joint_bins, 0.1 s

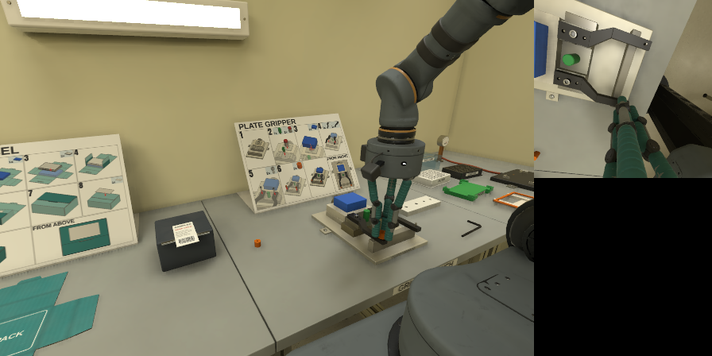R joints 88 -86 7 124 -15 57 10, 333 -167 918, 0 0 -100, -47 -89 0, 14. Torso joints 683. Base. Camera -20 238 1222, 88 -34 -34, -38 -93 -4

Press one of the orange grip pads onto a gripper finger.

128 128 130 129 129 125 129 15 128 128 128 128
